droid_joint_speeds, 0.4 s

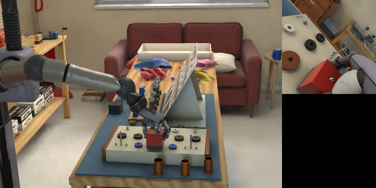R joints 118 43 39 65 -65 -37 16, 655 -302 97, -1 4 -100, 100 -4 -1, 50, tips 12 8 105, 20 71 106, 5 71 105, -8 37 46. Torso joints 730. Base. Camera 803 -1705 718, -13 94 -31, 99 13 -3

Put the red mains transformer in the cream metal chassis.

[-0.03, -0.01, -0.01, -0.01, 0.00, 0.03, 0.00, 0.56, 0.000, 0.000, 0.000, 0.000, 0.000, 0.000, 0.000, 0.000, 0.000, 0.000, 0.000, 0.000, 0.000, 0.000, 0.000, 0.000]
